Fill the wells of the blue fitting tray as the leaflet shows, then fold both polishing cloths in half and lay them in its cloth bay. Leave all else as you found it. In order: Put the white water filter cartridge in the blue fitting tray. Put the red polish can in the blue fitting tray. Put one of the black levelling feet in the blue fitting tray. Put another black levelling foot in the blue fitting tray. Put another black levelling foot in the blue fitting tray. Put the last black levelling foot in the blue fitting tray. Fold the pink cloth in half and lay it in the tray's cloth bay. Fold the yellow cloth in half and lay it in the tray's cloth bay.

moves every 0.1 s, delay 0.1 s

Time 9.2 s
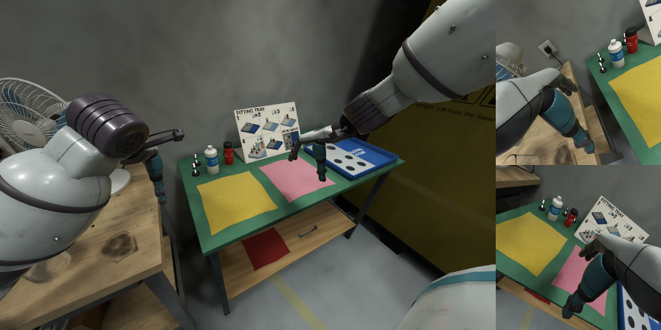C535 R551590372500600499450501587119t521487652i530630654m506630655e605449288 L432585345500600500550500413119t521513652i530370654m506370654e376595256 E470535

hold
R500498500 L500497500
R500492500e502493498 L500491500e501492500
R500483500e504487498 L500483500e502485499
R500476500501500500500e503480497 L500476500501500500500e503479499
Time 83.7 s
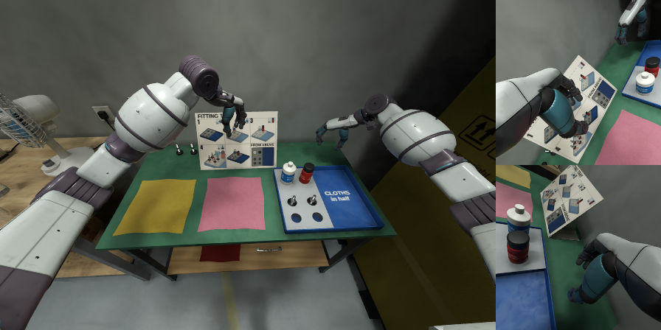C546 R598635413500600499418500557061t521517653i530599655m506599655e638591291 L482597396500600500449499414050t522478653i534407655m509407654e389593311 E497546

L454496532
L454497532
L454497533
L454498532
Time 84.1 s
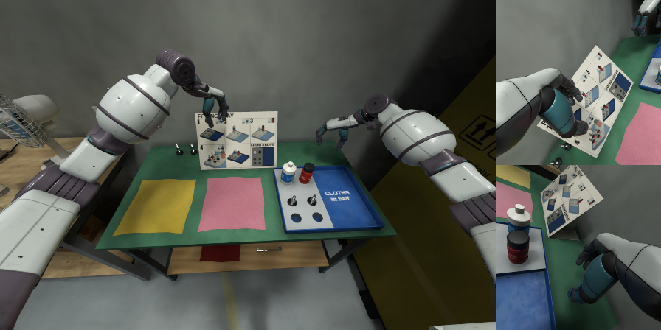C546 R598635413500600499418500557061t521517653i530599655m506599655e638591291 L463595410500600500449500414050t522478653i534407655m509407654e383589309 E497546

L455500532
L454500532e494487502
L454500532e496486503
L454501532e499486505
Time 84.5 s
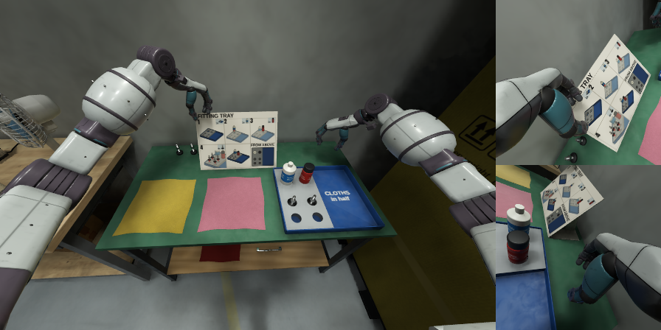C546 R598635413500600499418500557061t521517653i530599655m506599655e638591291 L443595423500600499449499414050t522478653i534407655m509407654e381585309 E497546

L455502532
L456506531
L460516528
L467528523
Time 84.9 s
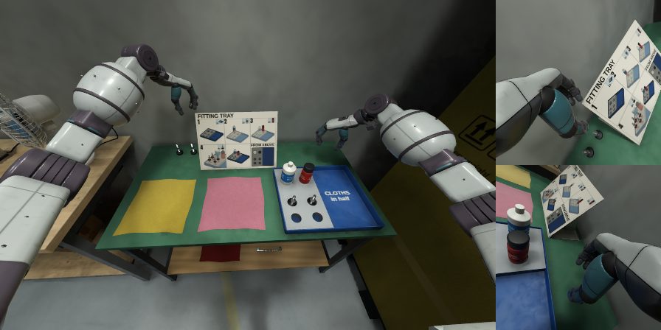C546 R598635413500600499418500557061t521517653i530599655m506599655e638591291 L425597437500600499449500414050t522478653i534407655m509407654e382579312 E497546

L479539515
L489544508
L496548503
L499548501
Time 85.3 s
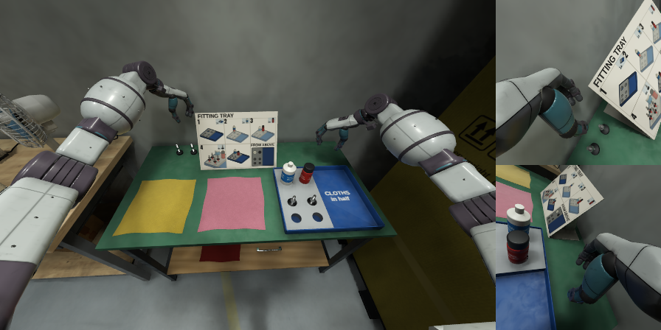C546 R598635413500600499418500557061t521517653i530599655m506599655e638591291 L416613442500600499449500414050t522478653i534407655m509407654e384582313 E497546

L501547500
L501546500
L501545499e504515495
L500541499e503513495
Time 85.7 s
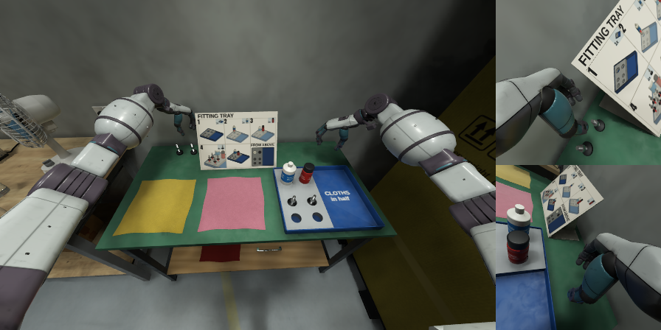C546 R598635413500600499418500557061t521517653i530599655m506599655e638591291 L416632443500600500450500414050t522478653i534407655m509407654e387590311 E497546

L500532500
L500523500
L500511500
hold
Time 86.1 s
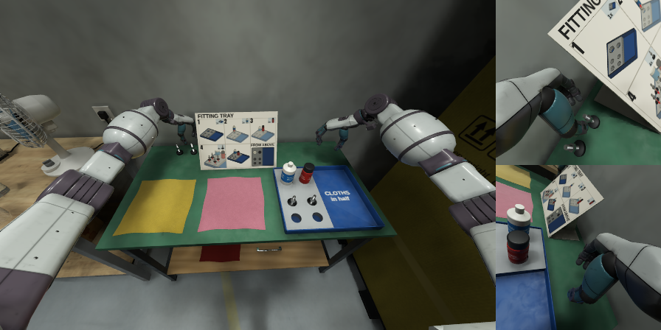C546 R598635413500600499418500557061t521517653i530599655m506599655e638591291 L416645442500600500450500414050t522478653i534407655m509407654e389595310 E497546

hold
hold
L500510499t500496500i500504500m500503500
L499520499t500492500i500507500m500506500
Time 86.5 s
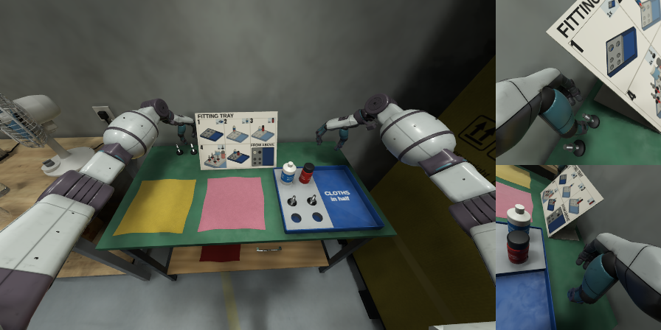C546 R598635413500600499418500557061t521517653i530599655m506599655e638591291 L416645443500600500450500414050t522478653i534407655m509407654e389595310 E497546

L499528499t500489500i500510500m500509500
L499528500t500489500i500511500m500511500
L499524500t500490500i500511500m500511500
L500517499t500491500i500511500m500511500
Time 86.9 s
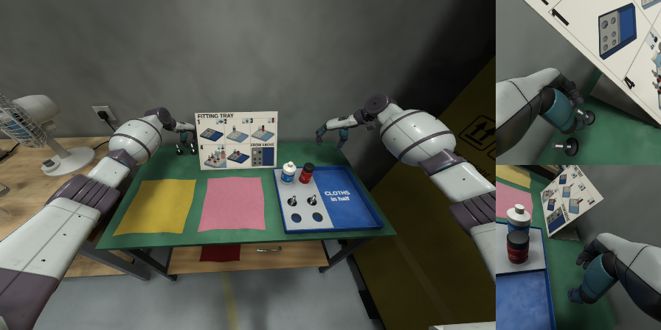C546 R598635413500600499418500557061t521517653i530599655m506599655e638591291 L416657442500600500450500414027t522466653i534419655m509418654e391598309 E497546

L500508500t499491500i500506500m500506500
Lt499496500i500505500m500505500
Lt500499499i500502499m500501499
Lt501493497i499506498m500504498
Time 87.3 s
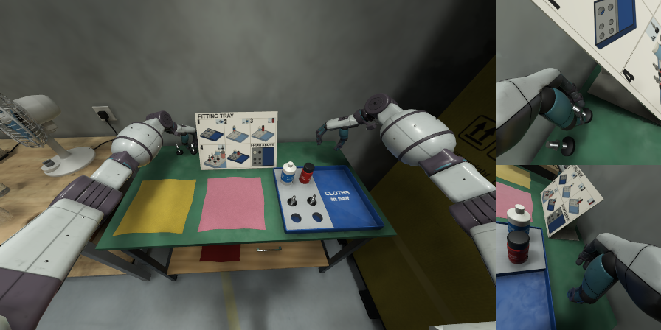C546 R598635413500600499418500557061t521517653i530599655m506599655e638591291 L416659442500600500450500414014t521460654i534426655m509426655e392600309 E497546

Lt502486495i498508497m500506497
Lt502484495m500507497
Lt502484495i498509497m499507497
hold
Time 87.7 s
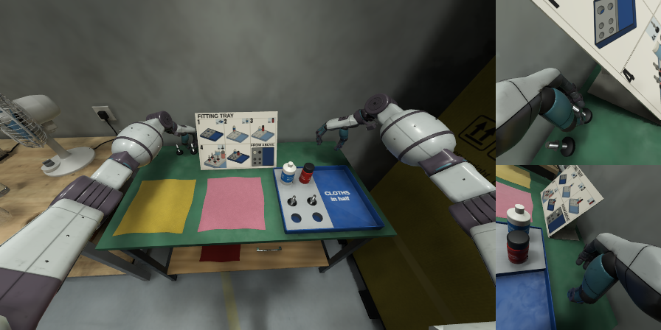C546 R598635413500600499418500557061t521517653i530599655m506599655e638591291 L416660442500600500450500414012t522459652i533427655m509427654e392600309 E497546

L500497500i499509497
L500487500t502485496
L500474500
L500459500
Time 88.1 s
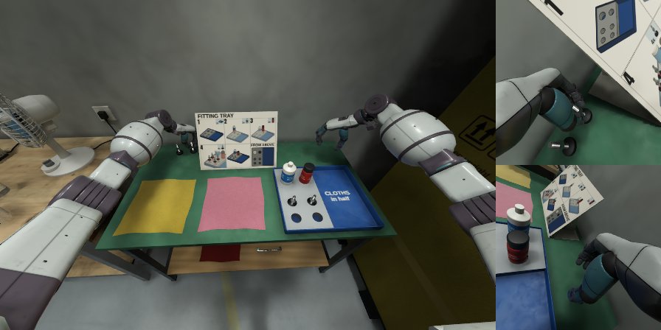C546 R598635413500600499418500557061t521517653i530599655m506599655e638591291 L416656442500600500450500414011t522458652i534428654m508427654e392599309 E497546

L500449499
L500442500e487478504
L500443500e489476505
L499443501e491476506
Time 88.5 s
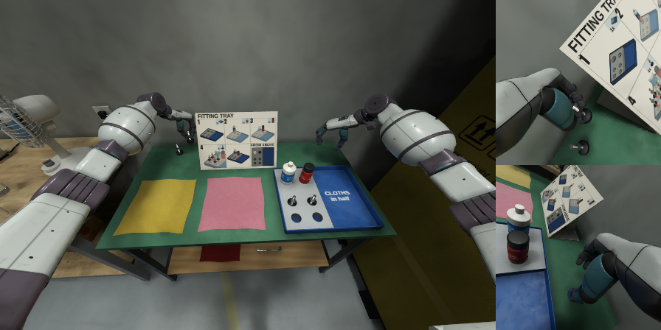C546 R598635413500600499418500557061t521517653i530599655m506599655e638591291 L416635442499600501450500414011t522458652i534428654m508427654e387593310 E497546

L500443501e494476507
L501443500
L500442500
L502442499
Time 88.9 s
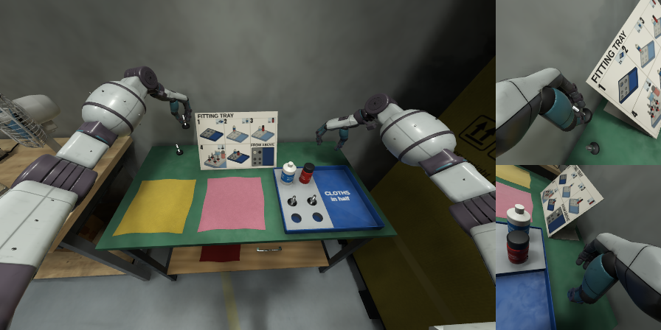C546 R598635413500600499418500557061t521517653i530599655m506599655e638591291 L416611442499600501450500414011t522458652i534428654m508427654e384583312 E497546

L506445496
L519456487500501500500
L531471478500502500500
L541490471499503500500e493508493
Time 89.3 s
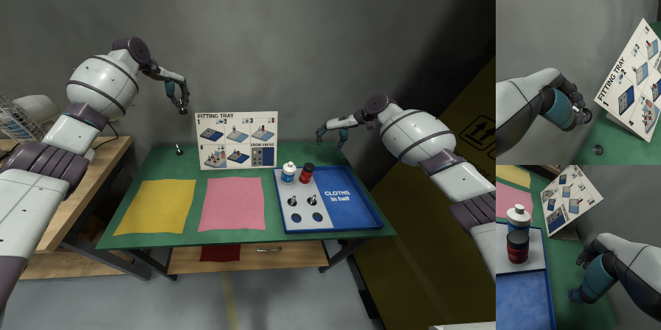C546 R598635413500600499418500557061t521517653i530599655m506599655e638591291 L421591438499600501449500414011t522458652i534428654m508427654e383575314 E497546

L544502469499504499500e494513491
L546511468499504499500e496518490
L546512468499504499500e498518492
L547513467499504500500
